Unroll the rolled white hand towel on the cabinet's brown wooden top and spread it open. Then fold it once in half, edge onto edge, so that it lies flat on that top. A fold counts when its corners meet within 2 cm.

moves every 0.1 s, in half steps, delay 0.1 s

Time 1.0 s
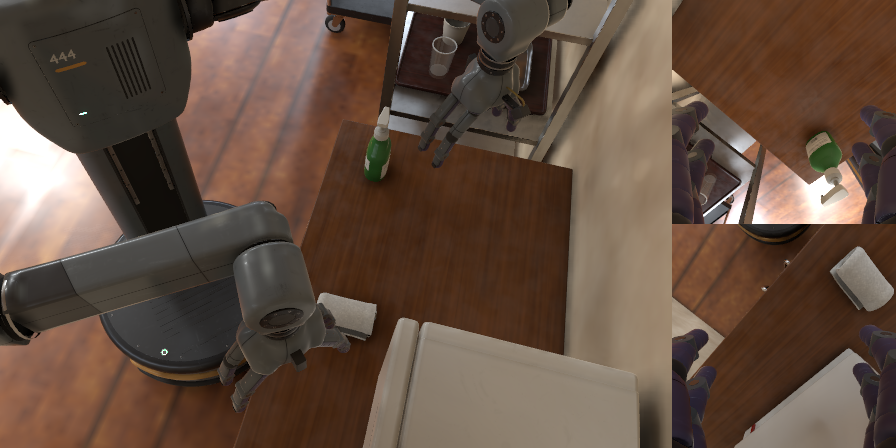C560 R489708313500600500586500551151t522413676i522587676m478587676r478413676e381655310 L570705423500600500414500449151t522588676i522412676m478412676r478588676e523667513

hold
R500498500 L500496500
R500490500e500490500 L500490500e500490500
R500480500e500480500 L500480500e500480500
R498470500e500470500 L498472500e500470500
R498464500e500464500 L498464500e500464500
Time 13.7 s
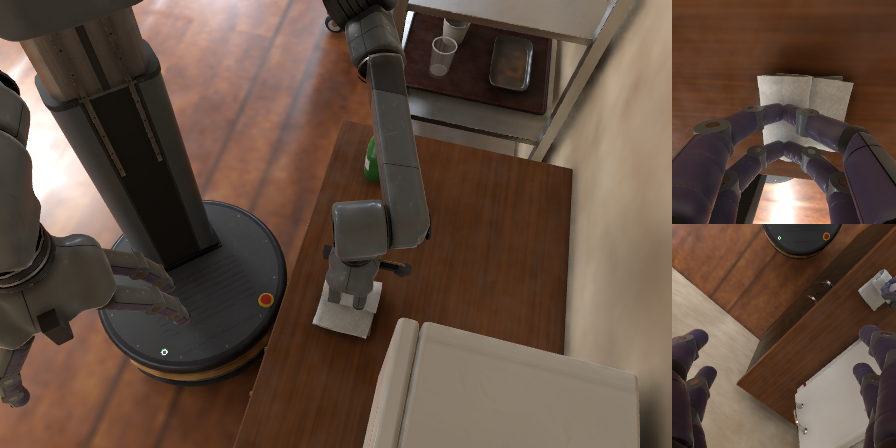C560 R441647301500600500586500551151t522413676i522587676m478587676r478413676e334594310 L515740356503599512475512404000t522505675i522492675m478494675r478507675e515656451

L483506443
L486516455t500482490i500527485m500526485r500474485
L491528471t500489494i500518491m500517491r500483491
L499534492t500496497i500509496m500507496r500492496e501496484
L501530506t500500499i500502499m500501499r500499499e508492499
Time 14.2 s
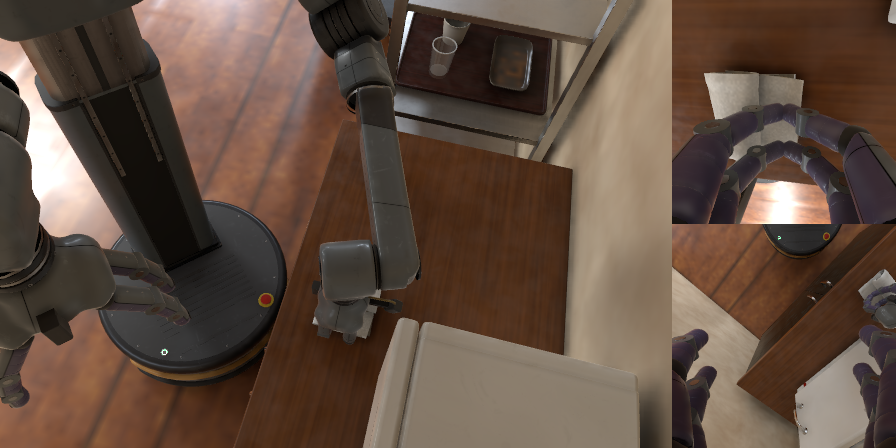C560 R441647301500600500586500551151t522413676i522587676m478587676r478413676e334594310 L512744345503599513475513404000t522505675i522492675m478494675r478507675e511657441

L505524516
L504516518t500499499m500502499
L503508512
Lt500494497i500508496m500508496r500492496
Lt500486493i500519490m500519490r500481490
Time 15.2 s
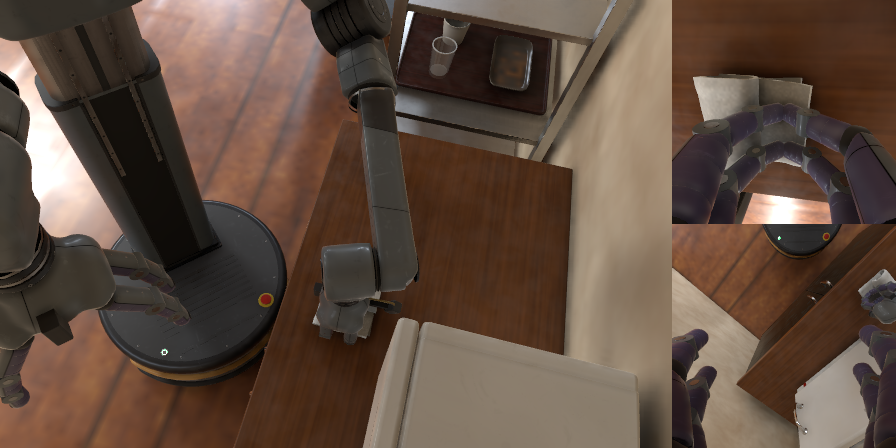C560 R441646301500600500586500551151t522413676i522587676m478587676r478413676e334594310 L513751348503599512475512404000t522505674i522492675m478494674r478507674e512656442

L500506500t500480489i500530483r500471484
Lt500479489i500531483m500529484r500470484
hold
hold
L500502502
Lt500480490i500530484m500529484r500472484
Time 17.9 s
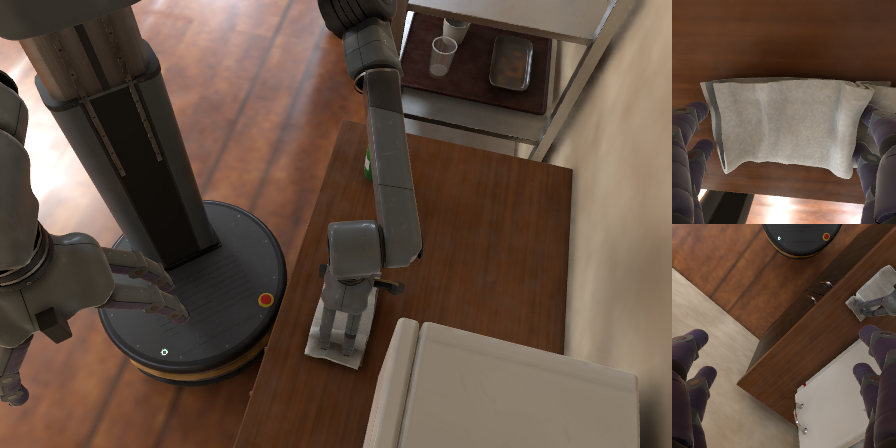C560 R441646301500600500586500551151t522413676i522587676m478587676r478413676e334594310 L514750355502600508475508404151t522586677i522413676m478412676r478585677e515655452

L505510516506500499500r500494502
L503508514t500497501r500495502
L503508514
L503508514t499498500r500496501
L503508514t499499500r500496501
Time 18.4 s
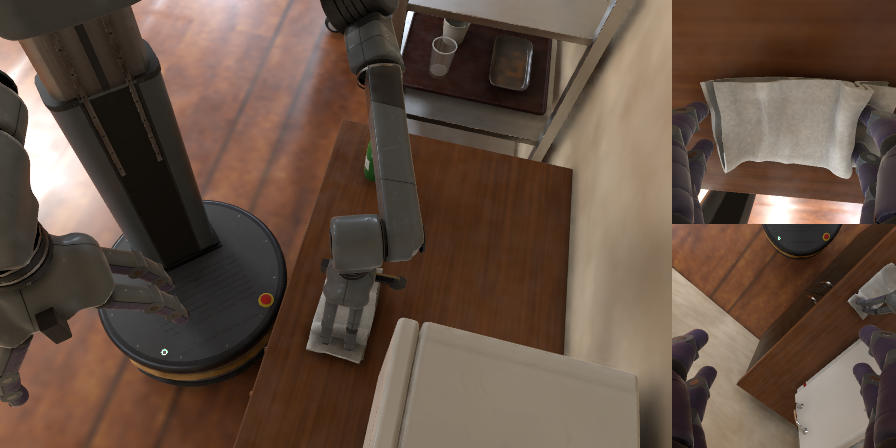C560 R441646301500600500586500551151t522413676i522587676m478587676r478413676e334594311 L515750357502600508475508403151t522585677i522413676m478412676r478585677e516654454

L503508514
L503508514504500498500t500499501r500497501
L503508512
L503508512t501499501
L503508512
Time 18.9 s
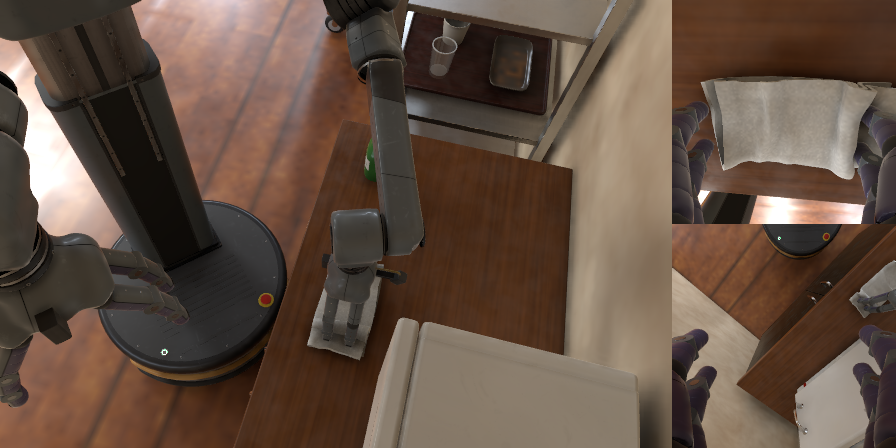C560 R441646301500600500586500551151t522413676i522587676m478587676r478413676e334594311 L516750360502600507475508403151t522587676i522413676m478412676r478587676e517654457

L503508514r500496502
L503508514t500497501
L503508514
L503508514504500500500t500496501
L503508514
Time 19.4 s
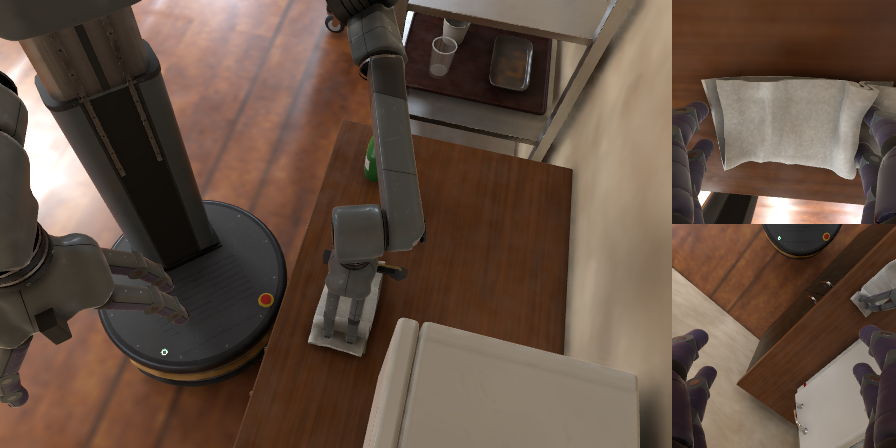C560 R441646301500600500586500551151t522413676i522587676m478587676r478413676e334594311 L516750361502600507475508403151t522588676i522413676m478412676r478589676e517653458

L503508514
L503508512
L503508512r500494502
L503508514
L503510516504500500500
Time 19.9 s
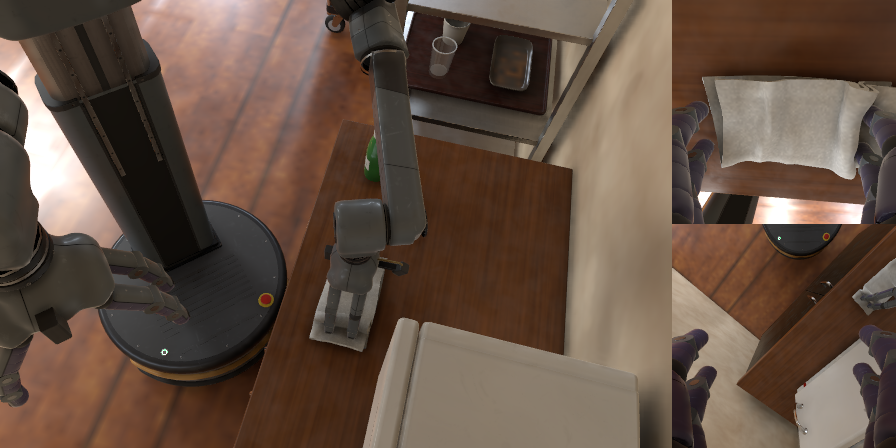C560 R441646301500600500586500551151t522413676i522587676m478587676r478413676e334594311 L517751363502600507475507403151t522588676i522413676m478412676r478588676e518653461

L503510514
L503508514
L503508514r500494502
L503510510
L501510508
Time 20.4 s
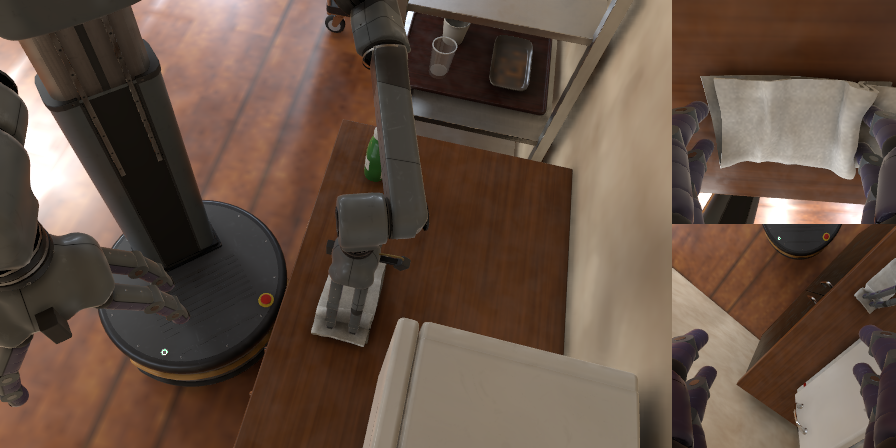C560 R441646301500600500586500551151t522413676i522587676m478587676r478413676e334594311 L517751366502600506475506403151t522588676i522413676m478412676r478588676e518652463

L501510508
L501510508506500499500r500494502
hold
hold
L500508504
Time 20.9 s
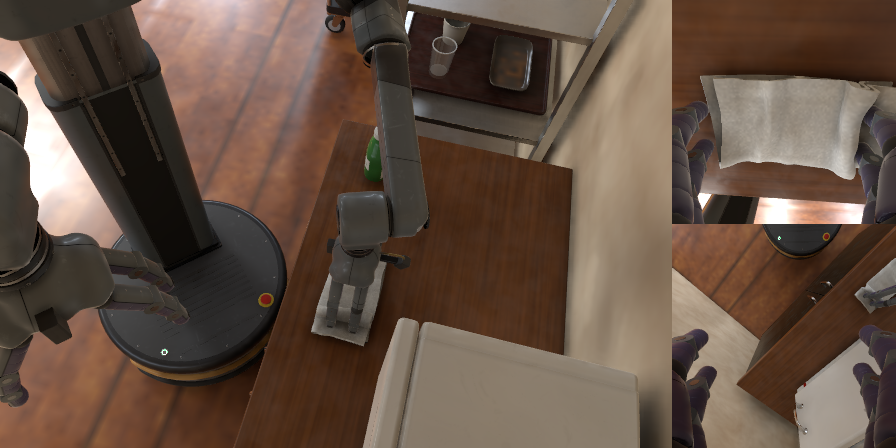C560 R441646301500600500586500551151t522413676i522587676m478587676r478413676e334594311 L517751366501600505475505403151t522588676i522413676m478412676r478588676e518652464

L500506498512500497500
L497504490516500497500r500494502
L494506480516500497500
L493510470514500497500
L491514463r500501500
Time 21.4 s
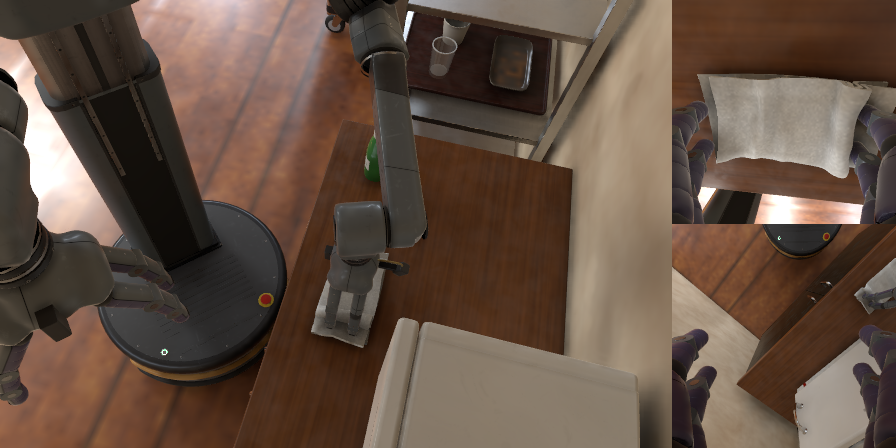C560 R441646302500600500586500551151t522413676i522587676m478587676r478413676e334594310 L517750363502599510476511404151t522584677i522413676m478412676r478581678e518653459

L491516461t500502500r500503499
L489516467t500503500r500505499
L492514477508500497500t500504499r500507498
L495514488r500507498
Lt500503499r500506498
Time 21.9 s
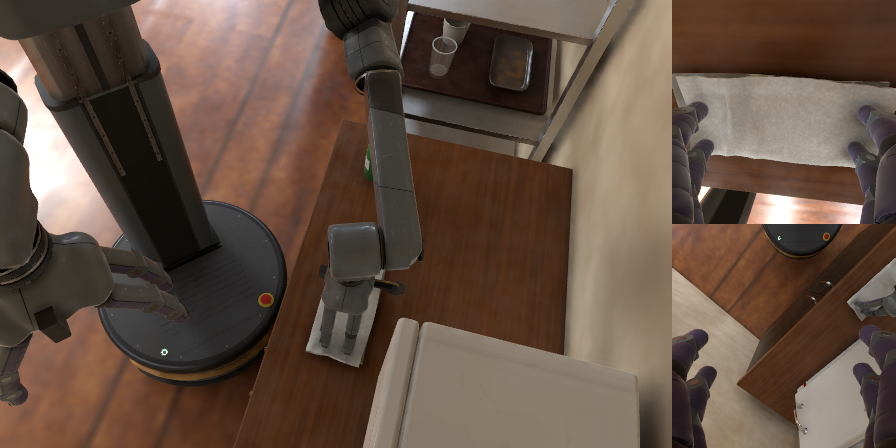C560 R441646302500600500586500551151t522413676i522587676m478587676r478413676e334594311 L515750355503599510476511404151t522586677i522413676m478412676r478584677e515655450

Lr500505498
Lt500502499r500505499
L500514500506500499500
L500514502502502500500
L501514506496502502500
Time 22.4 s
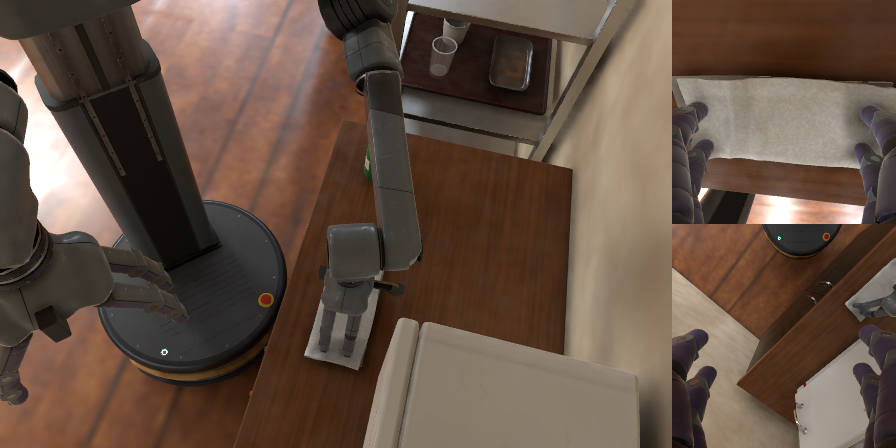C560 R441646302500600500586500551151t522413676i522587676m478587676r478413676e334594311 L515750354503600509475509404151t522588675i522413676m478412676r478590675e516655451

L501514506494500503500r500499500
L501514506494500503500
L509510507r500498500
L519506512502500500500r500497501
L538504521t500498501r500496501
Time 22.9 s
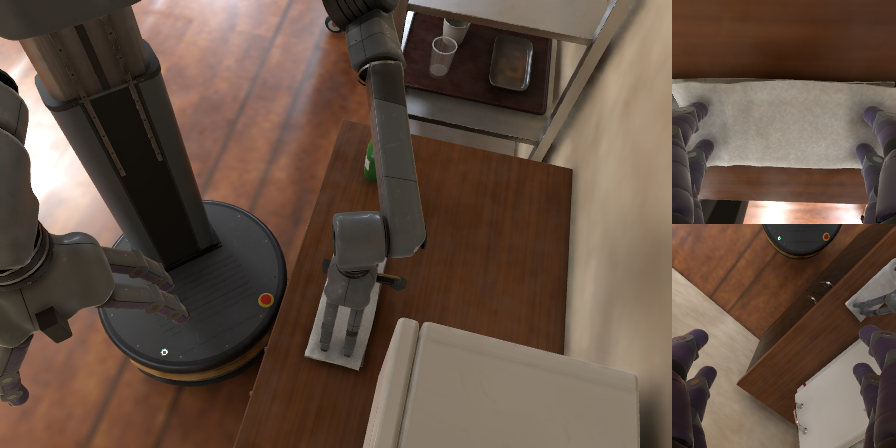C560 R441646301500600500586500551151t522413676i522587676m478587676r478413676e334594311 L516752356500600502475502403151t522590675i522413676m478412676r478591674e516654456

L551506530t500497502r500496502
L561506535502500500500t500496502r500495502
L563506537
L561508537t500495501r500495502
L555508531t500495501r500495502
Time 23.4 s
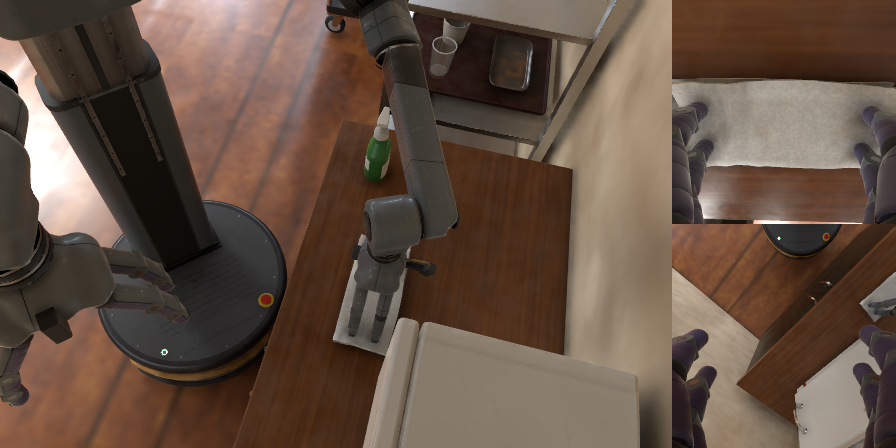C560 R441646302500600500586500551151t522413676i522587676m478587676r478413676e334594310 L530752363500600501474501403151t522589676i522413676m478412676r478589675e520650461

L540508523
L525508516m500501501
L513508511t500497502
Li500499500r500495502
Lm500501500
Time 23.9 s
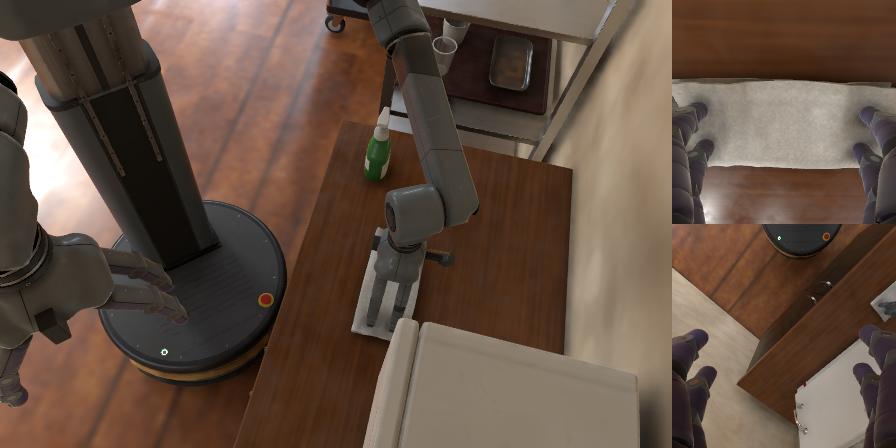C560 R441646301500600500586500551151t522413676i522587676m478587676r478413676e334594311 L537752367500600501474501403151t521588676i522413676m478412676r478588676e522648464

Lt501497501
hold
L502508504t501496501i500502500m500502500r500495501
L502492504t500489500i500511500m500510500r500489500
L502470504t500488500i500512500m500512500r500488500
L504456502502494500500t500490499i500512500m500511500r500489500
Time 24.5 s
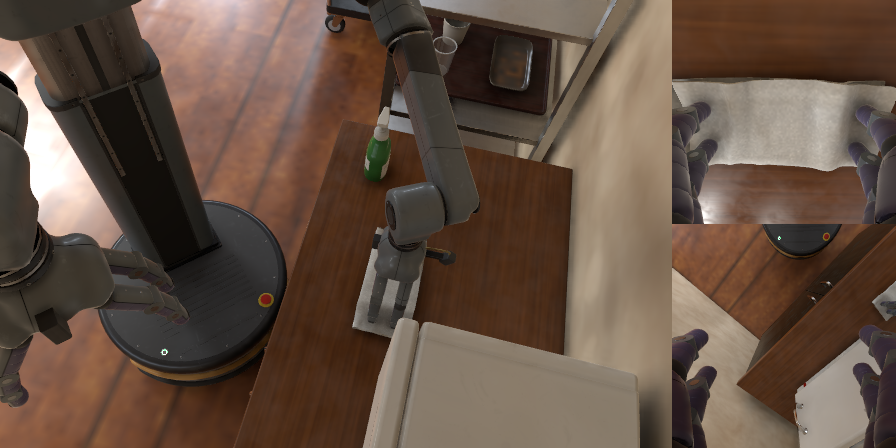C560 R441646301500600500586500551151t522413676i522587676m478587676r478413676e334594310 L537749368501600502475502403137t522578677i522421676m478422676r478578676e523646465

L508452505500486500500t500494499i500511499m500511499r500489499
L509464509500472500500t500495500i500511500m500511500r500489500
L509478511500458500500t500495500i500512500m500511500r500489500
L511488511500450500500t500494500i500513500m500512500r500488500
L513490511500448498500t500492500i500512500m500512500r500488500e493506511
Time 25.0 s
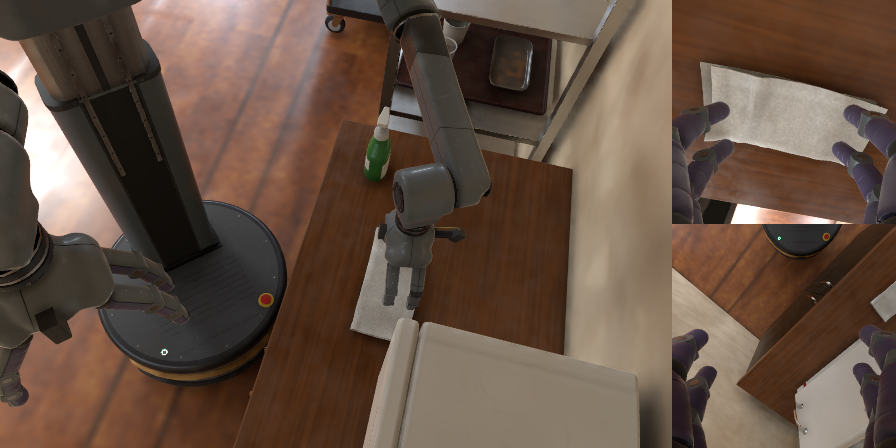C560 R441646301500600500586500551151t522413676i522587676m478587676r478413676e334594311 L540740370500600502505502400110t522568676i522439676m478438676r478561676e525644470

L513492513502448498500t500492500i500512500m500512500r500488500e491508511
L513492515502448500500t500491500i500512500m500512500r500488500
L515490515500448500500t500491500i500512500m500512500r500488500
L515492515500448498500t500491500i500512500m500512500r500488500
L515492513500448498500t500490500i500512500m500512500r500488500
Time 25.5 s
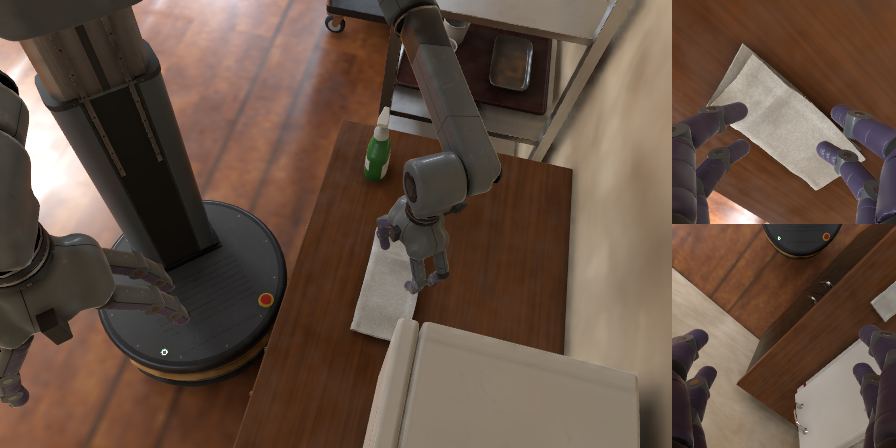C560 R441646301500600500586500551151t522413676i522587676m478587676r478413676e334594310 L543738373500600502548502412082t522556676i522455676m478454676r478545676e524645472

L513494515500448500500t500490500i500512500m500512500r500488500
L515494515500446500500t500488500i500510500m500511500r500494500
L515496515500446498500t500488500i500505500m500505500r500495500e489508511
L513498515500448498500t500488500i500503500m500504500r500496500e487510509
L513500515500448498500t500498499i500503499m500503499r500497499
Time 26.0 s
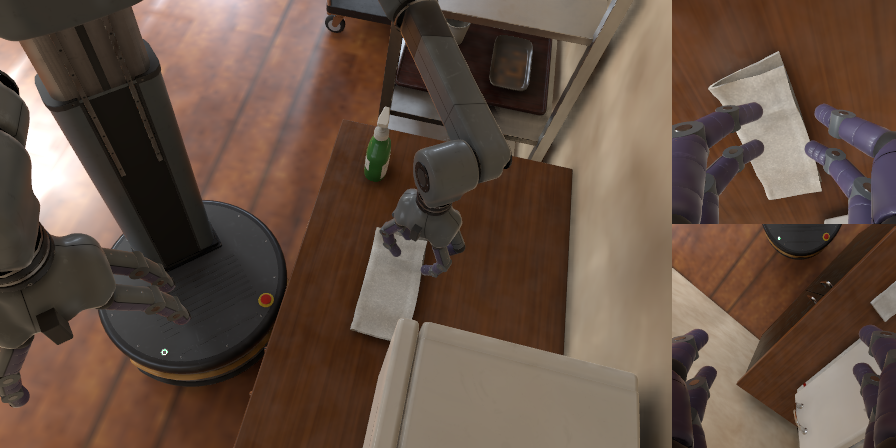C560 R441646301500600500586500551151t522413676i522587676m478587676r478413676e334594311 L548737377500600502588501452048t522537676i522469676m478469676r478532676e521646476

L515500515500448498500t500491498i500516496m500516496r500483496
L515502515500448500500t500495500i500501500m500501500r500499500
L515502515500448500500t500496501m500497501
L516502517502448498500t500499501
L516504517502448498500
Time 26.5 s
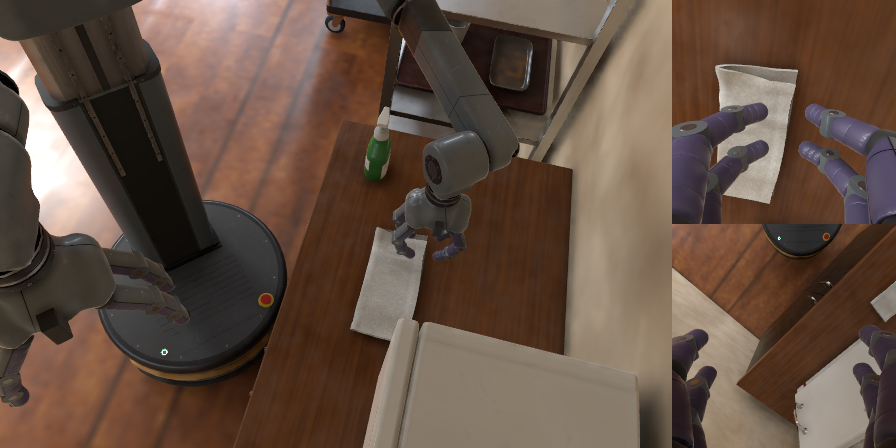C560 R441646301500600500586500551151t522413676i522587676m478587676r478413676e334594311 L552737382500600502600500500039t522531676i522472675m478472676r478528676e519647479

L515504515500448498500e484514505
L515504515500450498500e482514506
L513504515500452500500
L513502511500460500500
L509502509500470498500
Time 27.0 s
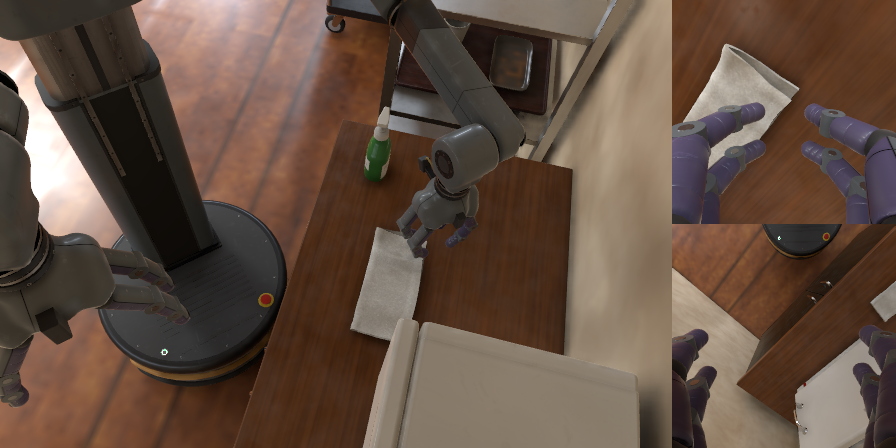C560 R441646301500600500586500551151t522413676i522587676m478587676r478413676e334594311 L556738385500600502590499544039t522530676i522471676m478471676r478529676e515650480

L505500506500482498500
L500500502
hold
hold
L500518496498502500500
L499538494
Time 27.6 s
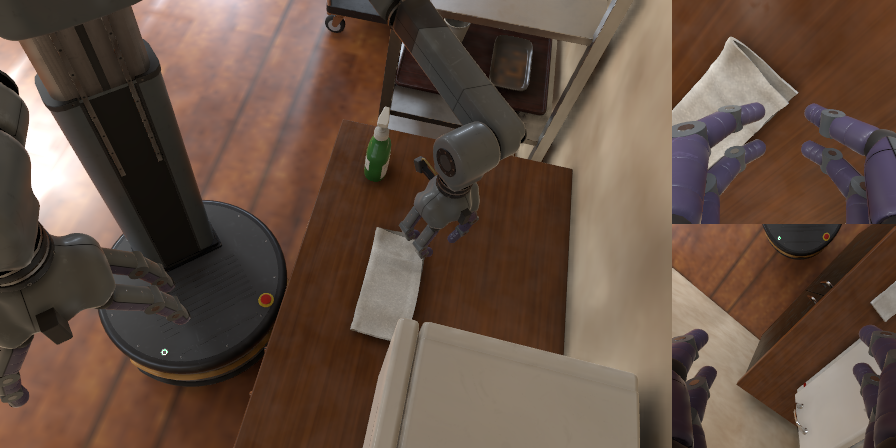C560 R441646301500600500586500551151t522413676i522587676m478587676r478413676e334594311 L557739386501600502586499551039t522530676i522471676m478471676r478529676e514651480

L500544496498502500500
L500538496
L500534498498500500500
L500530500
L498518502
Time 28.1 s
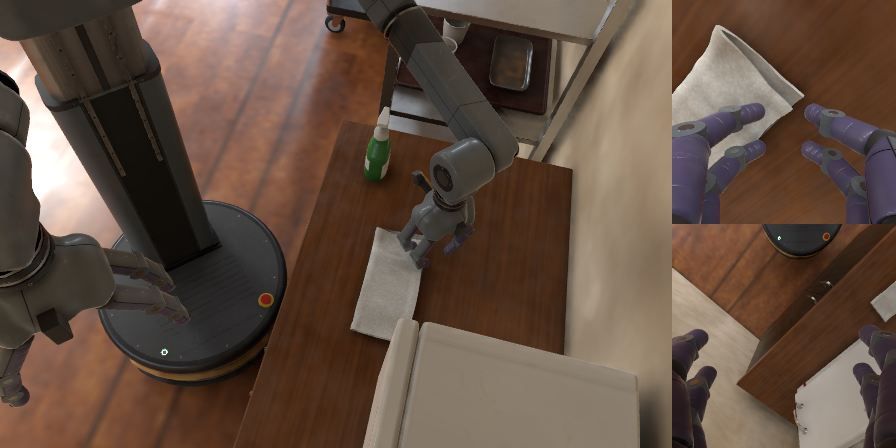C560 R441646301500600500586500551151t522413676i522587676m478587676r478413676e334594311 L557749385500600500586500551039t522530676i522471676m478471676r478529676e513653477

hold
L500500500
hold
Lt500496500i500504500m500504500r500496500
L498500498t500495500m500505500r500495500
L496500496500498500500t500495500i500504500r500495500
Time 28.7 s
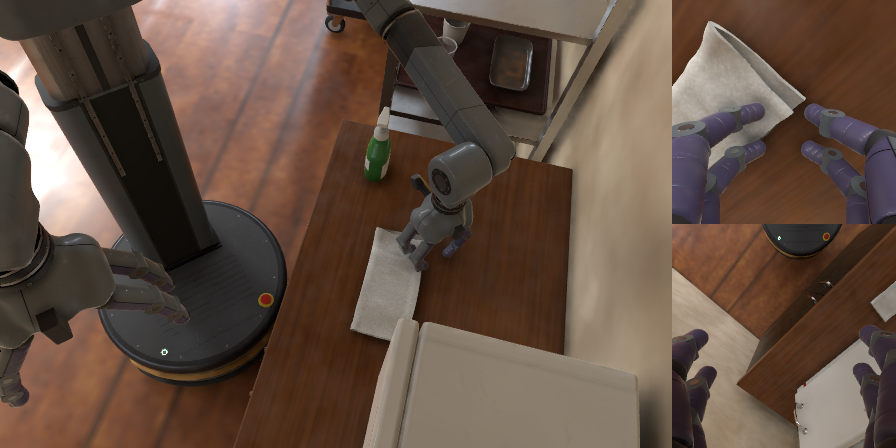C560 R441646301500600500586500551151t522413676i522587676m478587676r478413676e334594311 L557751385500600500586500551038t522529676i522472676m478471676r478529676e512654477

L494500497t500495500i500504500m500505500r500495500
L494500497t500495500i500504500m500505500r500495500
L492500495t500495500i500504500m500505500r500495500
L492498495t500495500i500504500m500505500r500495500
L494498497t500495500i500504500m500505500r500495500
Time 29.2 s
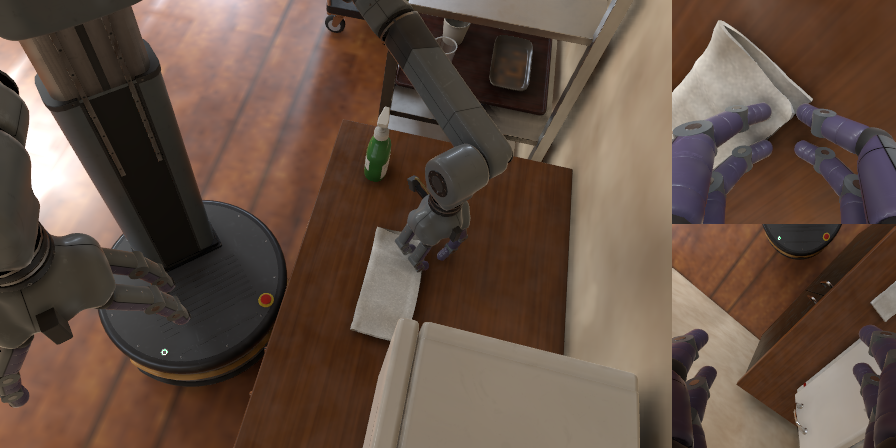C560 R441646301500600500586500551151t522413676i522587676m478587676r478413676e334594311 L555751384500600500586500551022t522520676i522479675m478480676r478520676e512654476

L494500497t500495500i500504500m500505500r500495500
L494500495t500495500i500504500m500505500r500495500
L494500495t500495500i500504500m500505500r500495500
L494500497t500495500i500504501m500505500r500495500
L494500499t500495500i500504501m500505500r500495500
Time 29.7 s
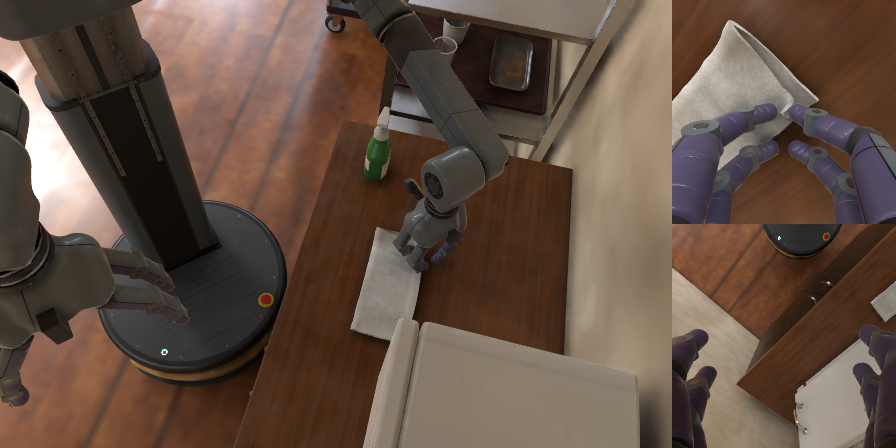C560 R441646301500600500586500551151t522413676i522587676m478587676r478413676e334594311 L553751383500600500586500551008t522512676i522485675m478487676r478513676e512655476

Lt500495500i500504500m500505500r500495500
L498500500t500495500i500505500m500505500r500495500
Lt500494500i500506500m500505500r500495500
Lt500494500m500506500r500494500
Lt500497499i500508499m500507499r500493499
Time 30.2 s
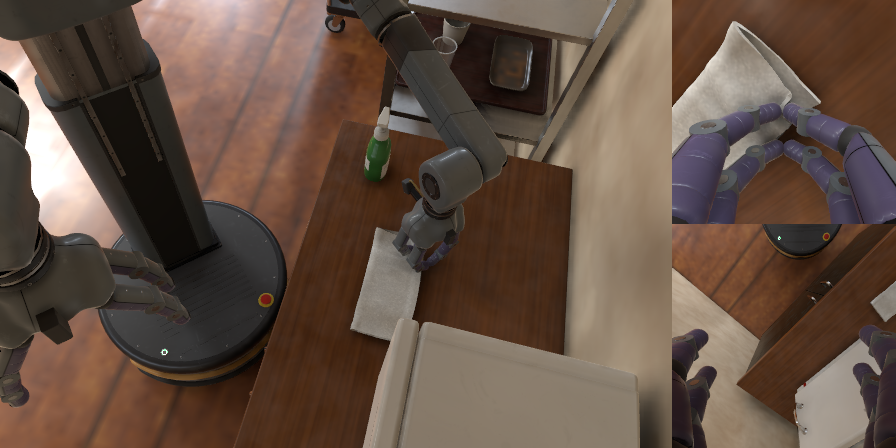C560 R441646301500600500586500551151t522413676i522587676m478587676r478413676e334594311 L553751382500600500586500551000t522507678i522488678m478492677r478508677e511655476

Lt500488494i500516493m500514493r500486493
Lt500484492i500522490m500520490r500480490
L498500498t500490495i500514493m500513493r500487493
L494498497t500502497i500502496m500499497r500500497
L492498495502502498500t500509498i500494498m500490499r500509499
L492500497t500510499i500493499m500490500r500510500e494506497
L494502497503500494500t500510500i500492501
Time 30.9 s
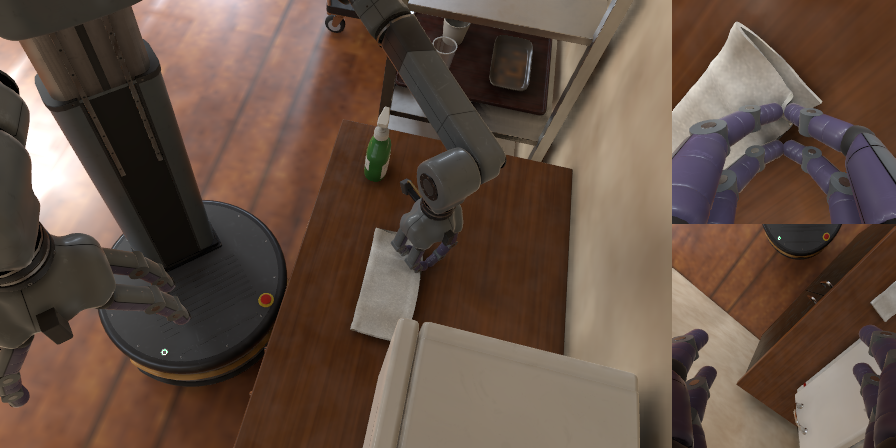C560 R441646301500600500586500551151t522413676i522587676m478587676r478413676e334594311 L551751382501600501586499550006t522513675i522487675m478489675r478511675e511655475

L496506498503500494500t500504500i500496500
L498504498502500496500t500501500i500499500m500498500r500502500
L500502500t500498501
hold
Lt500499500i500499501
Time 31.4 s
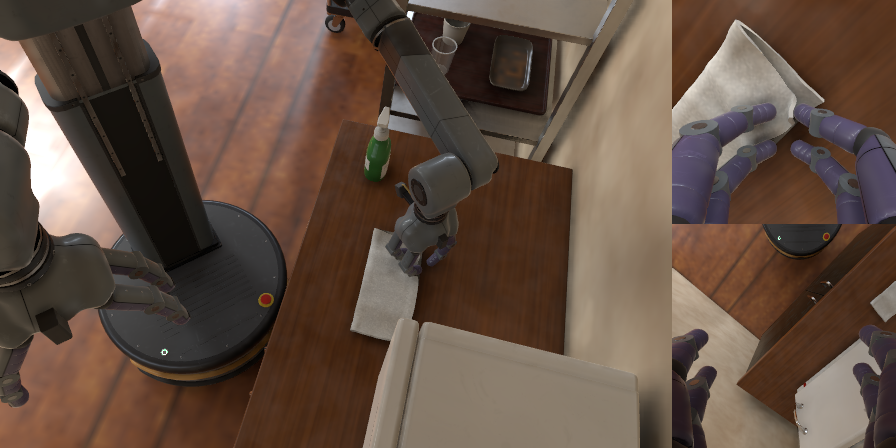C560 R441646301500600500586500551151t522413676i522587676m478587676r478413676e334594311 L551751381504600502586495551016t522518676i522483675m478483676r478518676e511656475

Lt500496500i500501501m500502500r500497500
L498500498t500494499i500504500m500505500r500494499
L496502496i500505500r500494500
L494502497t500494500i500505500m500505500r500495500
L494500497502498498500i500504500m500505500r500495500
L496500496t500495500i500504500m500505500r500494500
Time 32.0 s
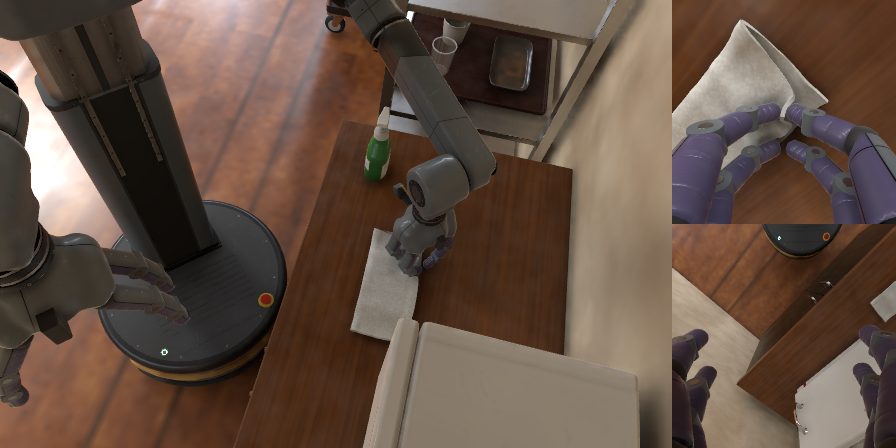C560 R441646301500600500586500551151t522413676i522587676m478587676r478413676e334594311 L550751381504600503586495551003t522510676i522488676m478488676r478512676e510656475

L496500498500500500500t500494500i500505500m500505500r500495500
L498502500t500494499m500505500r500495500
Lt500498499i500506500m500506500r500494500
Li500502499m500507499
Lt500489495i500512494m500512494r500488494
L500502500t500480491i500523488m500523487r500476486
Lt500473486i500533481m500533479r500466478
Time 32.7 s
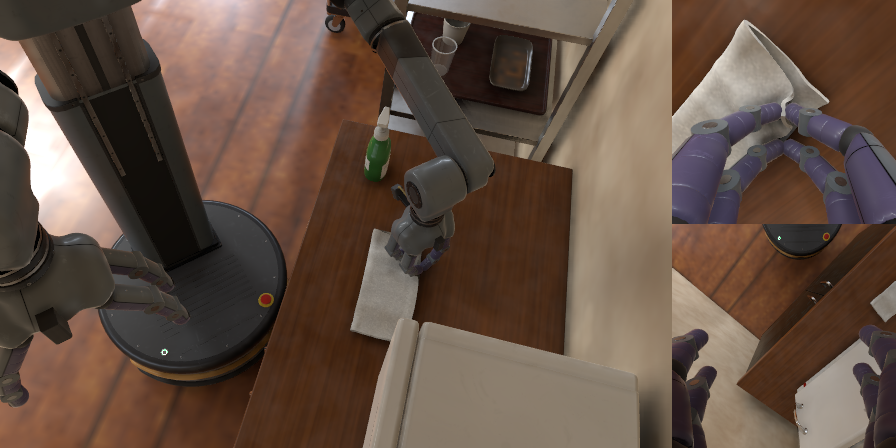C560 R441646301500600500586500551151t522413676i522587676m478587676r478413676e334594311 L549751380505600503586494551000t522507677i522489676m478493676r478506677e510656474

Li500534481
Lm500532481
Lr500468481
L496484502498508502500
L493460507496516504500
L487442511496524504500
L479436512497530506500
